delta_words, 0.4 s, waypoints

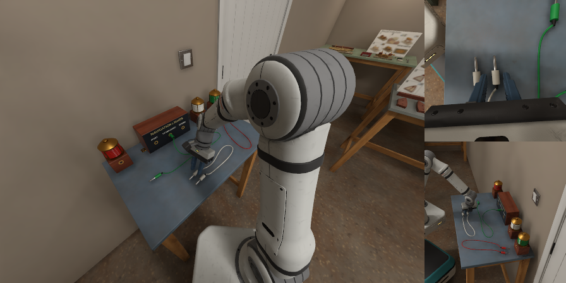R -71 533 360, -24 92 -31, -79 0 61, 29. Base. Camera 564, 0 70 71, 100 0 0

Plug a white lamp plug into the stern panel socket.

R down 16 tipaway 0 B500500500
